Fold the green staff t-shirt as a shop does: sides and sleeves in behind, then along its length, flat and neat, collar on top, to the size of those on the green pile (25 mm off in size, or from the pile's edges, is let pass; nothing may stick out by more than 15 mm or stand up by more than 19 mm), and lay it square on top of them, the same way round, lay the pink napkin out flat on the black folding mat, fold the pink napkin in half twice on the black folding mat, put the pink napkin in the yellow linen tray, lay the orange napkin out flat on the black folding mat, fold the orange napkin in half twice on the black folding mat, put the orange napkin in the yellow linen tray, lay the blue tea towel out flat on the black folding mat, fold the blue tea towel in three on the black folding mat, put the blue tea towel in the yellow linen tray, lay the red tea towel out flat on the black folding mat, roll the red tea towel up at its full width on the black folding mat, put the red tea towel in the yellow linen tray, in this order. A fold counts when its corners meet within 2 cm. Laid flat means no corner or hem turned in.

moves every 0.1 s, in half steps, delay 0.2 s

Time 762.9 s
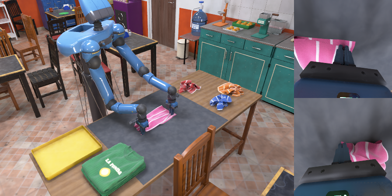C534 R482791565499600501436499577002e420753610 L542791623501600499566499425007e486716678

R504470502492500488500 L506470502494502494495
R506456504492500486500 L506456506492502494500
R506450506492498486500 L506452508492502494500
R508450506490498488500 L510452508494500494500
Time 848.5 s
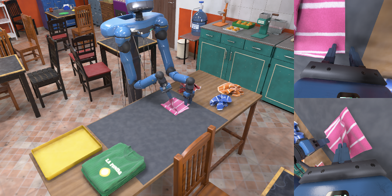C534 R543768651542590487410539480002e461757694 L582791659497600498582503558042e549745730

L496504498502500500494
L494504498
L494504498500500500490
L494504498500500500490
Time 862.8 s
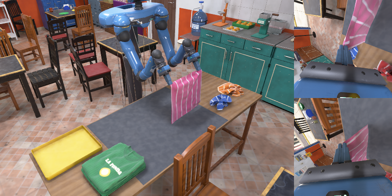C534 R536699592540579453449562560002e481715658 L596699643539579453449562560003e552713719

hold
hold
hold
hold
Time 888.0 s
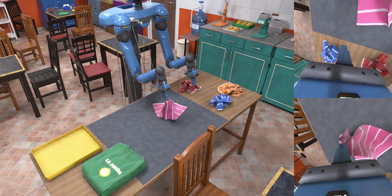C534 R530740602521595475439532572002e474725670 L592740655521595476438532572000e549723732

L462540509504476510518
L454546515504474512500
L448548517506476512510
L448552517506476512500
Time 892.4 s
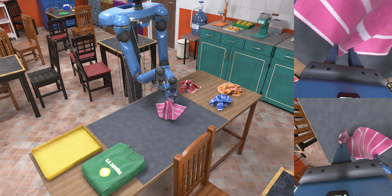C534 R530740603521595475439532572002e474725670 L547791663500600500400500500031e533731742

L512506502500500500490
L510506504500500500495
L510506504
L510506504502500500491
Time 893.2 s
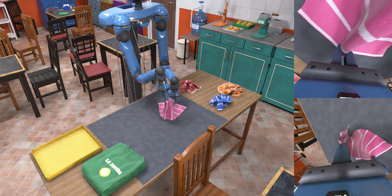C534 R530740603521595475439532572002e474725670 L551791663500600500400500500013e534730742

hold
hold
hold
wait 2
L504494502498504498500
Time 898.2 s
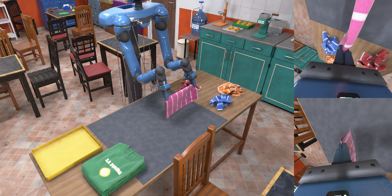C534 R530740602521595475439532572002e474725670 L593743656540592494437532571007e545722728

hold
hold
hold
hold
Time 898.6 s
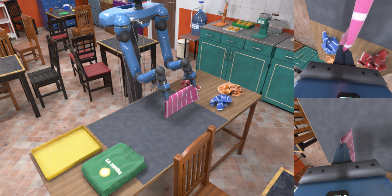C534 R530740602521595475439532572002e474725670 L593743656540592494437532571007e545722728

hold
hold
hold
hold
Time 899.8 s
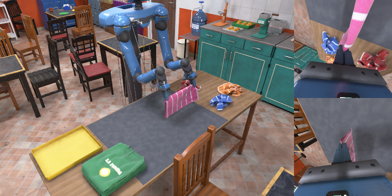C534 R530740602521595475439532572002e474725670 L593743656540592494437532571007e545722728

R508500490 L510500490
R516500478498500498500 L518500480498500498500
R518502472 L522502476
R516506474 L520506478498502498500
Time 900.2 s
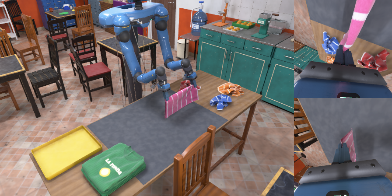C534 R531740601521595475439533572002e474724669 L594743654540592493437532571007e545721727

R506516488496500498500 L508516492496502498500
R494526506 L496528508496500498500
R484536520496500496500 L486536518496500496500
R480542524494500496500 L480542522496500496500
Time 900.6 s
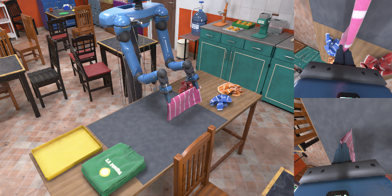C534 R534743597523594474439535572002e476723667 L597746651541591491438535571007e546720725

R478544524 L480544524496500498500
R478542524496500498500 L480540524496500498500
R476540526496500496500 L480540526496500498500
R474540530496500496500 L478538530496500498500
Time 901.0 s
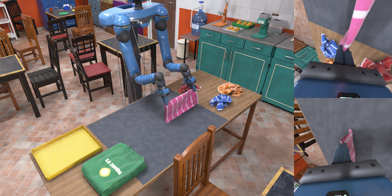C534 R530752602525593471440538570002e469728675 L593755656543590489439538569007e543725733

R473540534 L475536532496500498500
R471540534496500498500 L475536532496502496500
R471540532496500496500 L475536532496502496500
R471540532496500496500 L474536530496500498500
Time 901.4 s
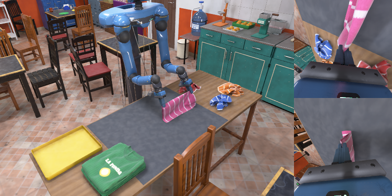C534 R524761609527591469441541570002e461733685 L588764662544589486440541568007e538730742

R469542532496500498500 L474538528494500500500
R469544534496500498500 L476540528494502500500
R471544534496502498500 L476540530496502498500
R471544534496502498500 L474538530494500498500
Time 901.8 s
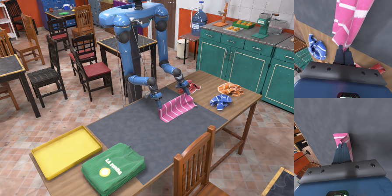C534 R518770616529590466442544568002e452736695 L583772668546587482441545567007e534734753

R471540534496500496500 L474534530494500500500
R471536536 L475532532496502500500
R469532536498500498500 L475530532496502500500
R471530534498500498500 L476528530496502502500
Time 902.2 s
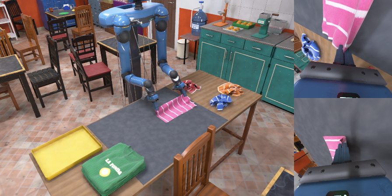C534 R511780624531588464443548567002e444736706 L577780675546586479442548566007e530736763

R474526530498500498500 L478522526496502502500
R478518524 L480516522496502502500
R484512518498500500500 L484510518496502500500
R488508514 L488506516
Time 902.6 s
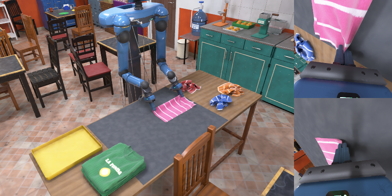C534 R506786631532587463444549567002e437735714 L572786681545586475442549565007e528736772

R490504512 L490504514
R494502508 L494502510
hold
R498500500
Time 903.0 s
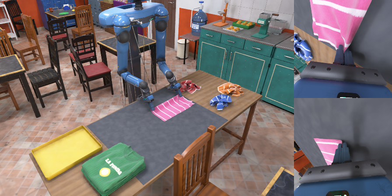C534 R503787634532587462444550566002e434734718 L569787684545585474443550565007e527736778

hold
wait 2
R500500500500500500514 L500498500500500500506
R500498500500500500507
R500498498
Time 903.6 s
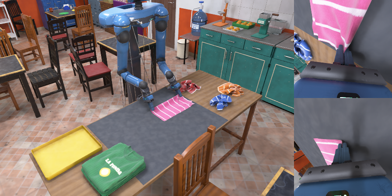C534 R503788634532587462444550566002e433734719 L569787684545585474443550565007e527736778

L502500500500500500496
hold
hold
hold
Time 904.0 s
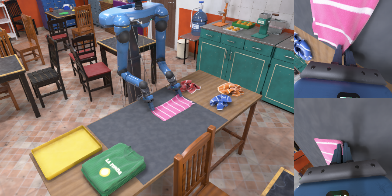C534 R503787634532587462444550566008e434734718 L569787684545585474443550565013e527736778

hold
R502500500500500500507 L498498500500500500511
R502498498 L500498498
R502496496500500500512 L502498496500500500517
R504496496 L506496492
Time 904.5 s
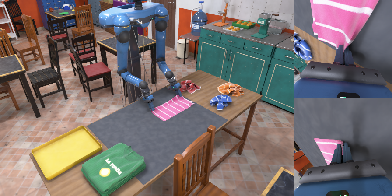C534 R503787634532587462444550566008e434734718 L569787684545585474443550565007e527736778

R504496494 L506494492
R504496494 L504494494
R502496496 L502496498
R498496502 L500498502
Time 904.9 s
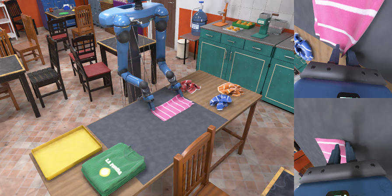C534 R504787633532587462444550566020e434735717 L570786683545585474443550565024e527736777

R496496508 L494498506
R492498512 L488496512
R488498514 L486496518
R486498516 L484498520
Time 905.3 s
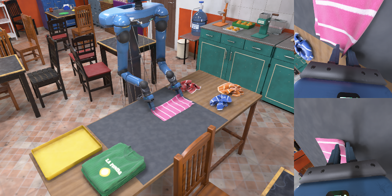C534 R503786634532587462444550566020e434735718 L570786684545585474443550565024e527736777

R486498516 L484498518
R486494514 L486496518
R486492514 L486492518
R488488514 L488488516
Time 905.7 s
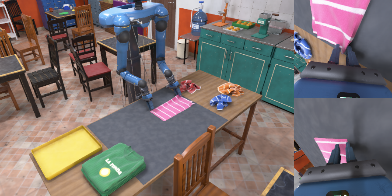C534 R500785637532587462444550566020e432734721 L566785688545585474443550565024e526736781

R490484512500498502506 L490484512500500502506
R496478506504492508500 L496478506504502508500
R504470498506484514513 L502472498508504514511
R510466490508480518500 L510468490510506518500
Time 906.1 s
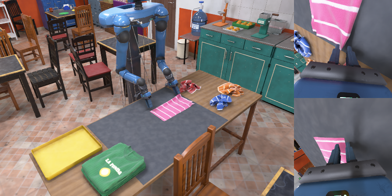C534 R498783640532587463442549566020e429733724 L564782691544586474442549565024e526736785

R512464486508478520520 L516466484510506518505
R512468484508478520500 L518472480510504518500
R514474482508480518504 L520480478508504516500
R522482476508478516500 L529492468508504514500
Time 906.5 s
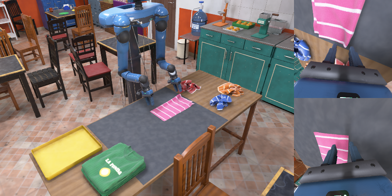C534 R500775638524593472427536558040e435735717 L566775688531593479439537571040e526736778

R532490471506474514504 L539504459506502512505
R543494465504472512500 L551512445506500510500
R549494461504472512504 L561518433506500510505
R551494461504472512500 L563518431506502510500
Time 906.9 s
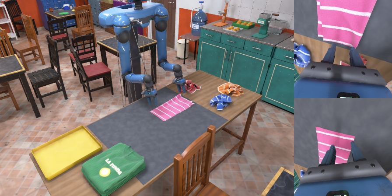C534 R506772632517597481414524544048e445736704 L573774681521596483438526574045e531736765

R549494465504472512504 L557514437506502510500
R536496473506474512500 L541508451504500510500
R522498482504476510500 L525504468504500510500
R510498494502484506500 L510502486
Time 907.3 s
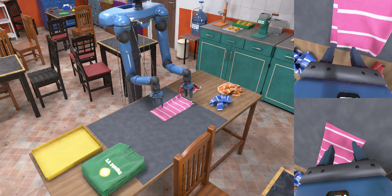C534 R516771623511599487404514525056e457735691 L586778666513598488437517575050e542731746

hold
hold
R498498500
hold
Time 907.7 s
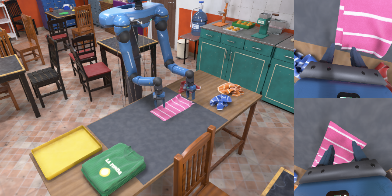C534 R518771622508599490402510516056e462733686 L588779663509599490436514576050e546728739

hold
L502500498
hold
hold
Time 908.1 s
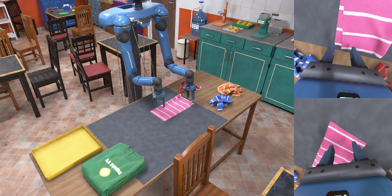C534 R518771622508599490402510516056e462733686 L588779663509599489436514576050e546728740

hold
L508522494504496504496
L514542490506494506500
L510538492
L504528496500498500500
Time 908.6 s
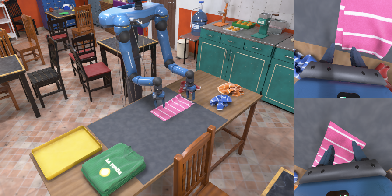C534 R518770622509599490402510517056e462733686 L589780662508599491435512575050e547727738

L500520500
L498516502
L498512502
L498508502
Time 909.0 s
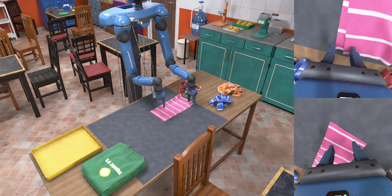C534 R518771622508599490402510517056e462733686 L591788661507599492433510574046e548725736

L500504500
hold
hold
L500500500500500500492
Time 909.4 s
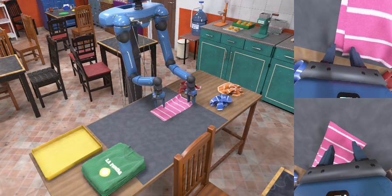C534 R518771622509599490402510517056e462733686 L590790661507599492433510574046e548726736

hold
hold
hold
hold
hold
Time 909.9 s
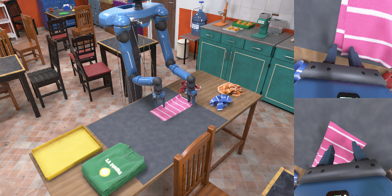C534 R518771622509599490402510517056e462733686 L590790661507599492433510574038e548725736

L500500502500500500495
L498500504
L496500504500500500495
L496500506
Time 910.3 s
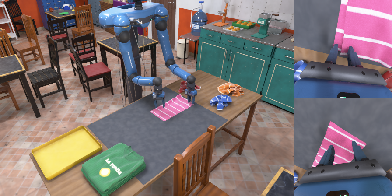C534 R518771622509599490402510517056e462733686 L590790662507599492433510574033e548726736

L496500506500500500494
L496500506
L494500506500500500492
L494500506
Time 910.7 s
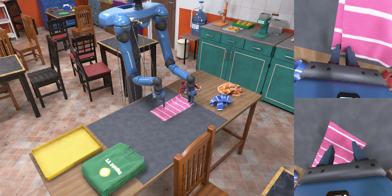C534 R518771622509599490402510517056e462733686 L590790663507599492433510574022e547726737

L496500506500500500496
L496500506
L496500506500500500495
L494500506500500500495
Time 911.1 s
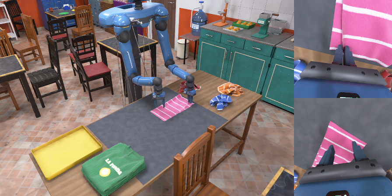C534 R518771622509599490402510517056e462733686 L588790664507599492433510574010e547727738

L494500504
L498500502
hold
hold
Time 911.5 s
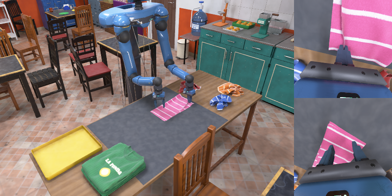C534 R518771622509599490402510517056e462733686 L587790665507599492433510574002e546728740

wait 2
L500494498
L502486496
L506482494
L506484492
L506490488
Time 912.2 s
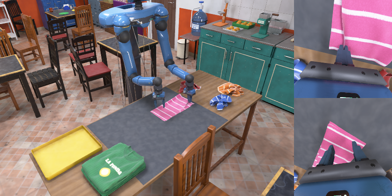C534 R518771622509599490402510517056e462733686 L588789664507599492433510574002e546728739

L506498488502502502500
L506500486504502502500
L508498486504502502500
L508498486502502502500
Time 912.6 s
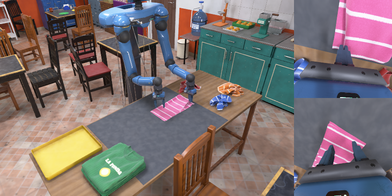C534 R518770622509599490402510517056e462733686 L589787662506600493434509574002e548726737

L506500486502502502500
L504500490502504502500
L502500494
L502498498500500502500
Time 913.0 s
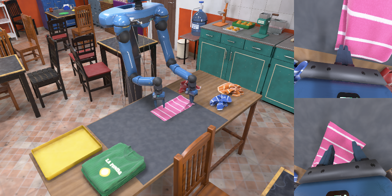C534 R518771622509599490402510517056e462733686 L591787659505600495435507575002e550723732

hold
hold
hold
L500500500
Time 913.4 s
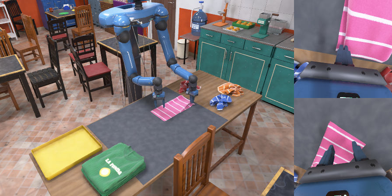C534 R518771622509599490402510517056e462733686 L591787658503600496435505576002e551722731

L500500500502500500510
L502500498
L504500494500500500524
L506500494
L506498492500500500520
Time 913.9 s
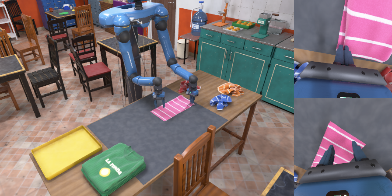C534 R518771622509599490402510517056e462733686 L591787658503600496435505576013e551721730

L508498490
R502500500500498500500 L510498490
R508500498500490500500 L510498488
R516500496498482502500 L512498486
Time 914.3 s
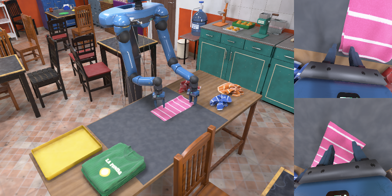C534 R518771622509599490402510516056e462733686 L593787656503600496435505576041e553720728

R526500496498478502500 L510498490
R534500497498478502500 L508496494498502500505
R544500495498476504500 L496478500498510496500
R550500495500474504500 L484458506496518494510
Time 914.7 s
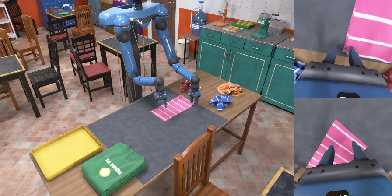C534 R523771621509599490400509503056e464732684 L595786653503600496435505576041e555717725

R548500497502474504500 L480450510496522494500
R540500499502474504500 L480454512496522496500
R522500500500484504500 L486472508498514498500
hold
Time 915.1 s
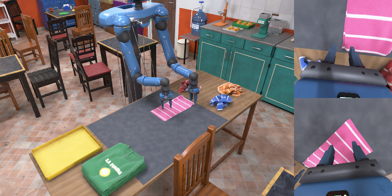C534 R533771620507599492402506483056e471729679 L593778655506600493447510584041e552721729

hold
R500500500
hold
hold
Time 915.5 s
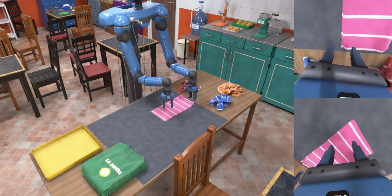C534 R535771620506600492402504479056e473728678 L591775655506599492450510586051e550722731

hold
B499498502
B498492509
B496483518
B494474528
B493466536
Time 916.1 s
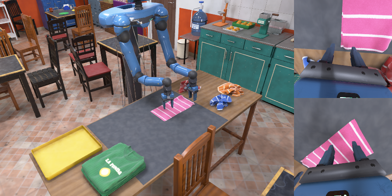C534 R535771620506600492403504478056e473728677 L592776656506599492449510585051e549722731

B492459544
B491454549
B490451553
B491449556
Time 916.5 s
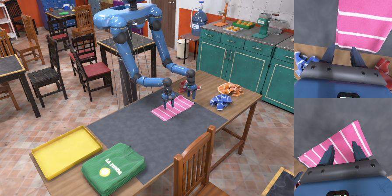C534 R536771620507600493406504467056e468728670 L588775662507599493440510579051e539722732

B491448557
B490450555
B490453552
B492457547
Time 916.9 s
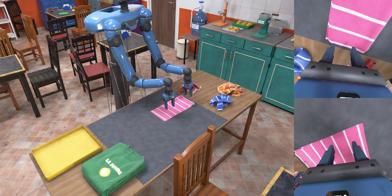C534 R538771621508599494412504452056e463728659 L583775671508599494428510568051e522722731

B493462541
B493469534
B495478525
B497487515
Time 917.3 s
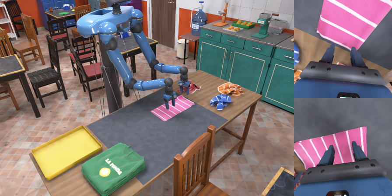C534 R540771622509599495420504440056e460728648 L576775677509599495418510557051e508722728

R502498504
hold
hold
hold
